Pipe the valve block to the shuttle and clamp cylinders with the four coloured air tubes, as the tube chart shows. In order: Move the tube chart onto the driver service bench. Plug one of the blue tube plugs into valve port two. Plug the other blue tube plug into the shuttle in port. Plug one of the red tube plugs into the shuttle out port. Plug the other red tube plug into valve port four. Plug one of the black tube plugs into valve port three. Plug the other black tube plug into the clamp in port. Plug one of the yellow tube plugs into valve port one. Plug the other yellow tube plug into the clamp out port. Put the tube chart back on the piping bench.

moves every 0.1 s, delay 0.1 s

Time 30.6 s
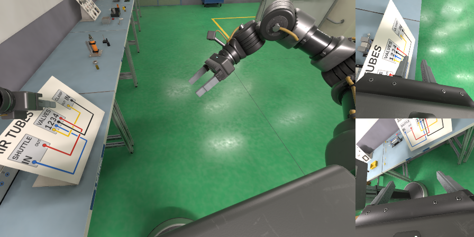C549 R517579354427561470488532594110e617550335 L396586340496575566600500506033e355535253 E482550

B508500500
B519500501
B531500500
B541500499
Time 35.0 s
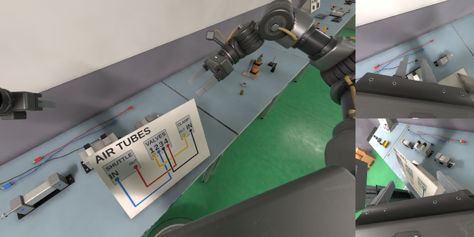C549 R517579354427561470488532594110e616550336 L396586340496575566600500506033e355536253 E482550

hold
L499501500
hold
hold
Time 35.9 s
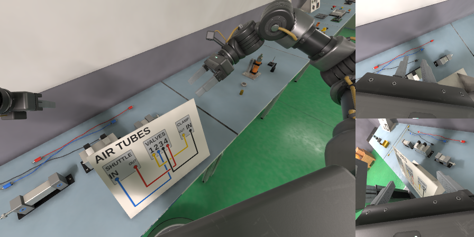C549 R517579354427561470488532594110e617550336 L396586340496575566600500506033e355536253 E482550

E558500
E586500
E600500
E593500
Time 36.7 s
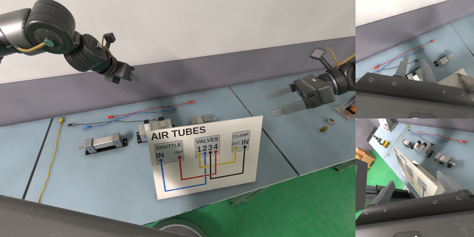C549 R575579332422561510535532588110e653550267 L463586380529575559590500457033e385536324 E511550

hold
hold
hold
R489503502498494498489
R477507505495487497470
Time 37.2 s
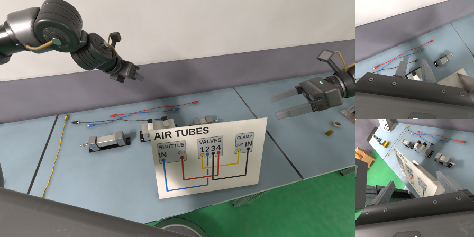C549 R576579331422561510536532588110e653550268 L464586380529575559590500456033e385536325 E512550

R462511509492479495500e461476557
R453513512491475493461e446461565
R448514513490472492500e428448569
R449515512490472492480e412447565
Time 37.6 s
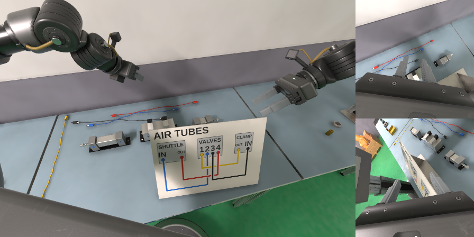C549 R561583334428566480512540591063e633537292 L464586380529575559590500456033e385535325 E512550

R456516507492476493500
R465517501494483494500
R476517495497491497500
R486515492
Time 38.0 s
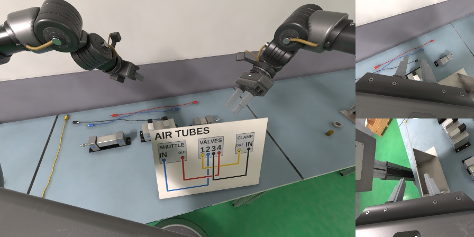C549 R545590337444568453489550586050e606527308 L465586380530575559590499456033e386535325 E512550

R495509493
R499503497500500500500
hold
hold
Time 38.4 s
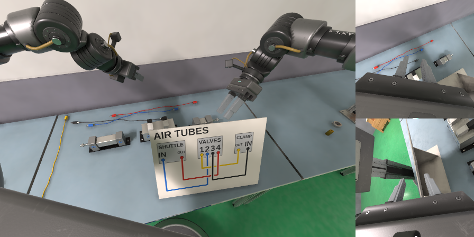C549 R541593335444568452488550586050e605529308 L464586380529575559590500456033e385536325 E512550

hold
hold
hold
hold
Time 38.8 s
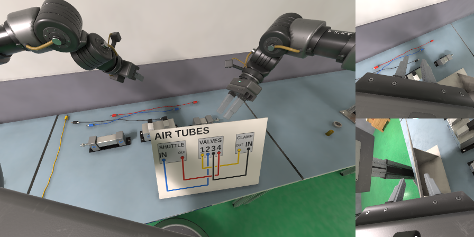C549 R542593335444568452488550586050e606529308 L464586380530575559590500456033e385536325 E512550

R493507497500500500492
R486514493500500500482
R483518490
R484518489500500500486
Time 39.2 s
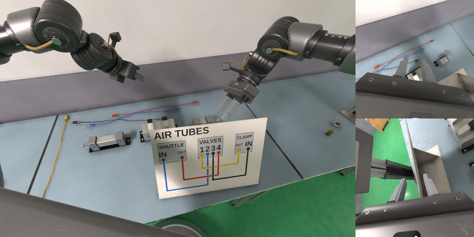C549 R538596333444568452488550586032e607534309 L464586380530575559590500456033e386536325 E512550

R485518488
R485518487500500500495
R487516489
R490511492
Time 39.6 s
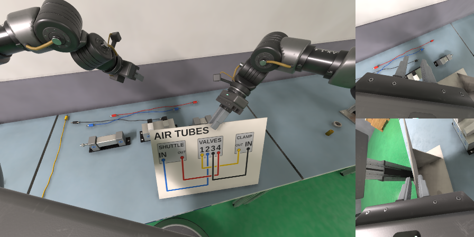C549 R532604329445568452488550586018e608541310 L464586380530575559590500456033e385536325 E512550

R495506496
hold
R500500499
R500499499500500500482
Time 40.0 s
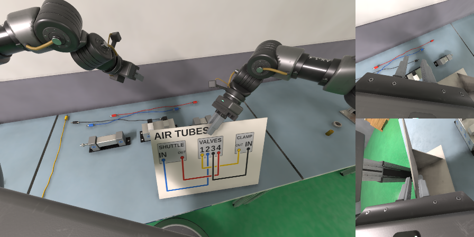C549 R530606327445568452488550586018e608543310 L464586380530575559590500456033e385536325 E512550

hold
R500500500
hold
hold
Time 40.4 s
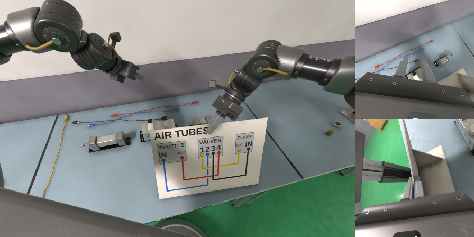C549 R530606327445568452488550586003e608543310 L464586380530575559590500456033e385536325 E512550

hold
R502487499500501500500
R506475499500502500500
R516469499500505500500
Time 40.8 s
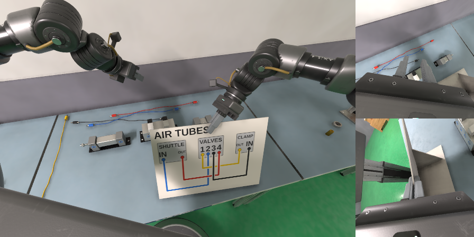C549 R531602327444569453489550586003e610540308 L464586380530575559590500456033e385536325 E512550

R528473498500509500500
R543482499500514500500
R553490499499517501500
R558496498499519501500
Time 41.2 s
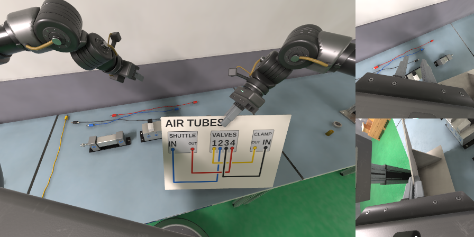C549 R546594327437569464504549587003e627539298 L464586380530575559590500456033e385536325 E512550

R559497498499520501500
R558497499499520500500
R558497501499520500500
R558497506500520500500
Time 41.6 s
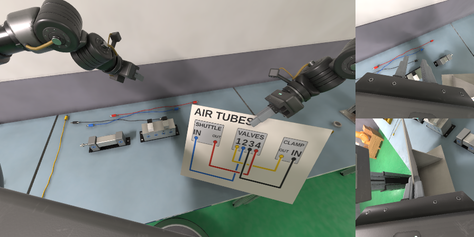C549 R569593327429568483528550582003e645542279 L464586380530575559590500456033e385536325 E512550

R559498510500520500500
R558498514499520500500
R558499518499520500500
R556499524500520500500
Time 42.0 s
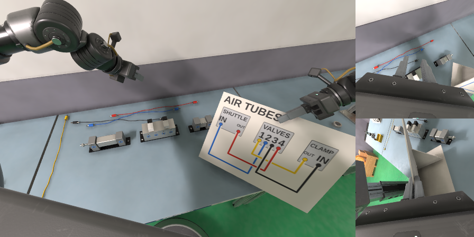C549 R593593332427568503549550571003e653543266 L464586380530575559590500456033e385536325 E512550

R554500528500520500500
R553501533500520500500
R550502535499519500500
R549502539500519500500
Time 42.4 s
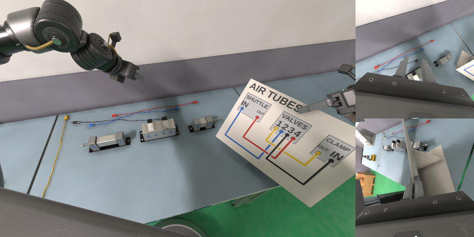C549 R614593344431568522567550555003e654543265 L464586380529575559590500456033e385536325 E512550

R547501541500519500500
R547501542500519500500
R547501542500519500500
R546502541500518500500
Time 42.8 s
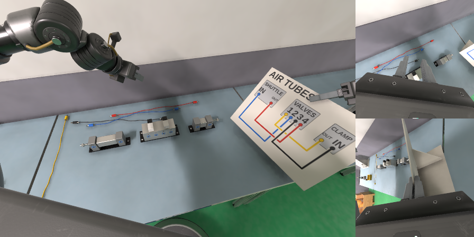C549 R634594360438568540579550536003e649542274 L464586380529575559590500456033e385536325 E512550

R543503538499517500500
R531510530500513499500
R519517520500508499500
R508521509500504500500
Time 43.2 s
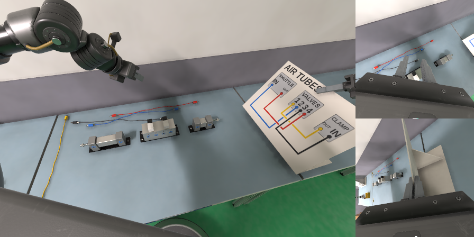C550 R648598372447568550584550521003e639543286 L464586380529575559590500456033e386535324 E512550

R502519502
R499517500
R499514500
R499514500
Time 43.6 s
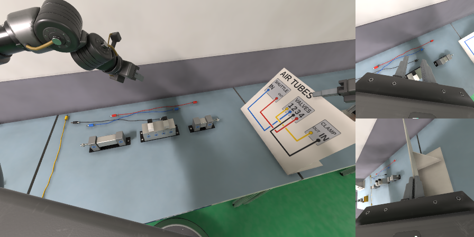C549 R649603373447568552584550520003e639547289 L465586380530575559590500456033e386536326 E512550

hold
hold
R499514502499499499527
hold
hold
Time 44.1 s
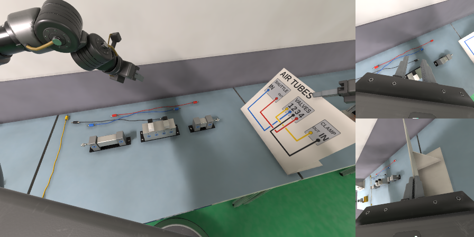C549 R649603373448568552584550520007e639547289 L465586380530575559590500456033e386536326 E512550

R499511503499500500500
hold
hold
hold
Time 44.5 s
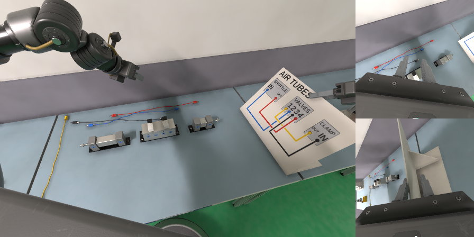C549 R648606373447568551584550520030e638548288 L464586380529575559590500456033e385535325 E512550

hold
hold
R505493495500500500504 L509507508500506500500
R511485488500500500508 L519515516500512500500
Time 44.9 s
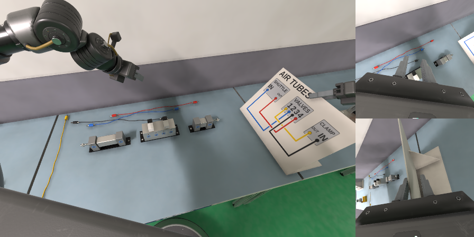C549 R648606373447568551584550520030e639548288 L465586380530575559589500455033e385536325 E512550

R517477483 L529525524500518500500
R518474482 L535533529500521501500
R511472490 L538542531500523501500
R500472500 L537547531500523500500
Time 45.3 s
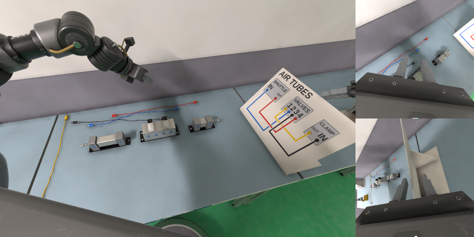C549 R655597366448568551584550520038e642541283 L476596390542576549576500435033e393546331 E512550

R488475511 L535551530500523500500
R482478516500499500496 L533553530500522500500
R483484515 L533555528500521500500
R489489511 L531555526500520500500
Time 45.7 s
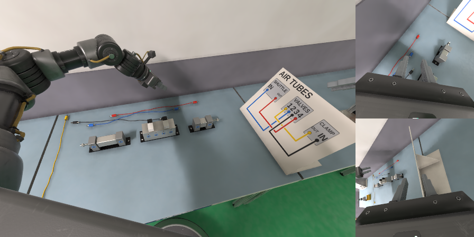C549 R650587370447568551584550520037e639536286 L490617402555577534552500415033e409557338 E512550

R495495506 L529557523500518500500
L525556520501516500500e566523510
L518553514501511500500
L511545510501507500500
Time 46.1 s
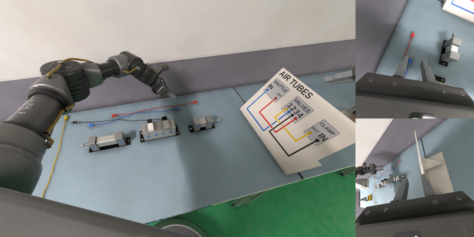C549 R648585373447568551584550520034e637535287 L501639410561577519530499405033e434566343 E512550

R499499499 L505535505501503500500
L502526502
L500514500
L500505500500500500500
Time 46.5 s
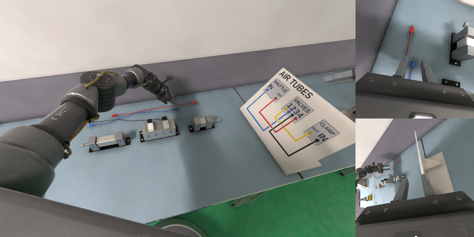C549 R648585373447568551584550520034e637535287 L503652412562577517526500403033e445574341 E512550

hold
L500500500
hold
hold
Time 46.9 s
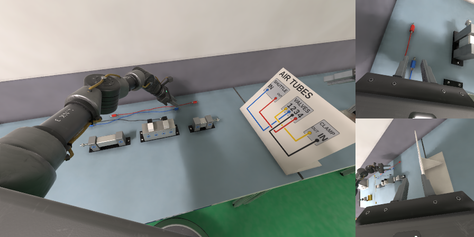C549 R648585373447568551584550520034e637535287 L503653412562577517526500403033e445574341 E512550

hold
L499506499500494500500
L499512499500488500497
L498517498500485500500
L499517499501486500500
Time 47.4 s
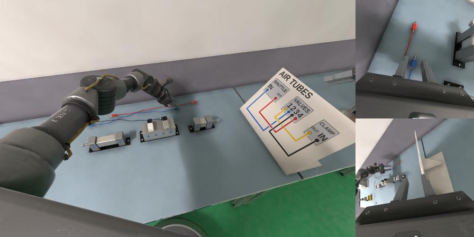C549 R648585373447568551584550520034e637535287 L503656412560577523536500407031e439577340 E512550

L499518499500491500500
L500517500500496500495
L501512500
L500507500
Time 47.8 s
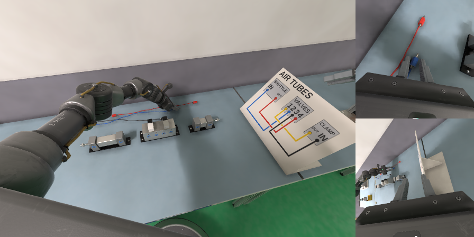C549 R648585373447568551584550520034e638535287 L503663412557577529546500411025e440582339 E512550

hold
hold
L500500500
L500500500500500500475
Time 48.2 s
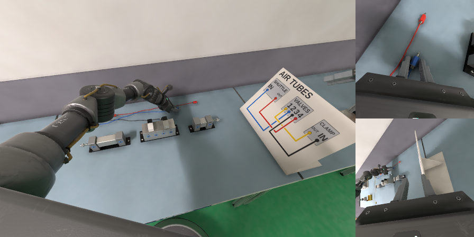C549 R648585373447568551584550520034e638535287 L503664412557577529545500411025e440582339 E512550

hold
hold
hold
hold
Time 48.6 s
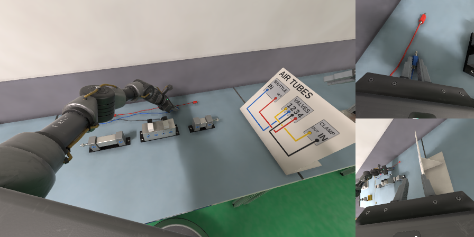C549 R648585373447568551584550520034e638535287 L502664412557577529545500411014e440582339 E512550

hold
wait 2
L500488499501499499500
L500476498501498499500
L499466496504494496500
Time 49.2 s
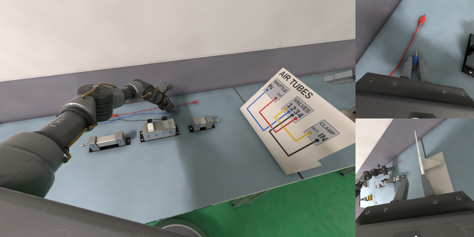C549 R648585373447568551584550520034e637535287 L502660411557576531547501412014e435580339 E512550

L499464491507490494500
L498464486512483490500e442501488
L498464482515479487500e447510483
L497467476515476485500
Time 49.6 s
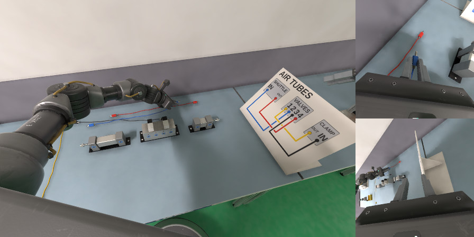C549 R648585373447568551584550520034e638535287 L502646407556564553564506424014e415580336 E512550

L496468473515474486500
L492472465512471487500
L488479456507469490500
L483489447500469493500
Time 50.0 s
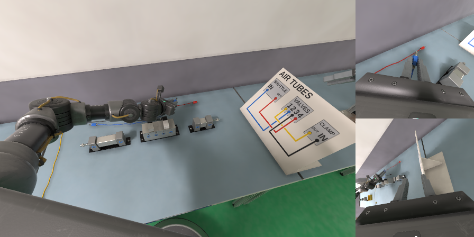C549 R648585373447568551584550520034e638535287 L499634393540545580589503454014e405589328 E512550

L481498441493471496500
L478508436487473499500
L478513436483475501500
L479515436482477502500e522504506
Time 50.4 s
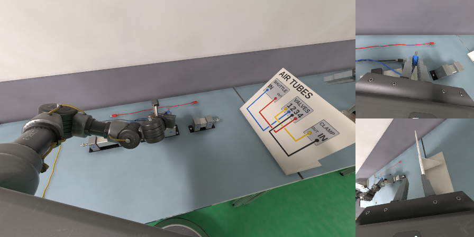C549 R648585373447568551584550520034e638535287 L490635370511556582599496490014e410590329 E512550

L480517435481478502500e520516499
L482517442483480502500e519517497
L485520452485483502500e515522493
L489526472490488501500e509520491
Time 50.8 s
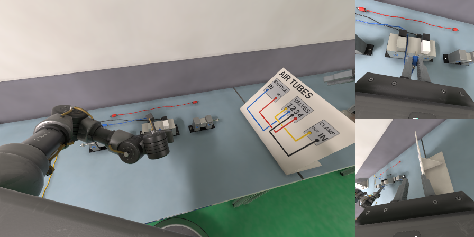C549 R648585373447568551584550520034e638535287 L482641347489573567598498517014e416597328 E512550

L493532490494494501500e502519489
L496531503
L497525509
L497516512500500500500
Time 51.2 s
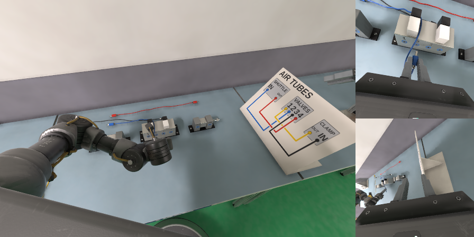C549 R648585373447568551584550520034e638535287 L480653345485577562597500523014e416603324 E512550

L497509512
L499503508
hold
hold
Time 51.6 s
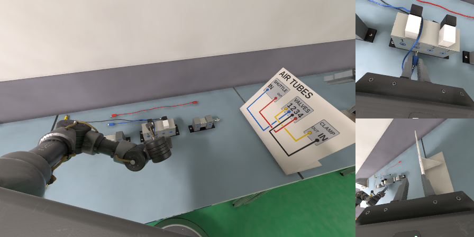C549 R648585373447568551584550520034e637535287 L480655349485577562597500523014e414605322 E512550

hold
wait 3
L497500504500499500500
L495500508
L495500509
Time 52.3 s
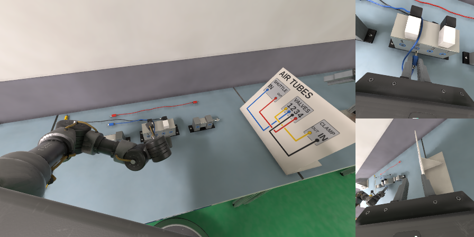C549 R648585373447568551584550520034e637535287 L479655350484577562597500524014e414605321 E512550

L497500508
L498499509
L497499512
L496499514502499500500
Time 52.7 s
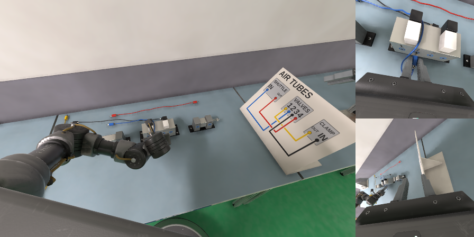C549 R648585373447568551584550520034e637535288 L478655353485577561597500523014e412607320 E512550

L497499513
L497499512
L497499509
L498499504
